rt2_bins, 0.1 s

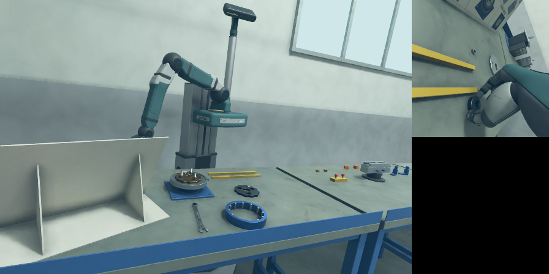R 42 -569 15, -32 -16 -93, 41 -91 2, 16, tips 14 24 124, 15 67 125, 6 44 73. Base. Camera 1010 -874 404, -75 63 -18, 63 77 10

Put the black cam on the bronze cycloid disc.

0 128 128 128 130 119 117 216 128 128 128 128 128 128 128 128 128 128 128 128
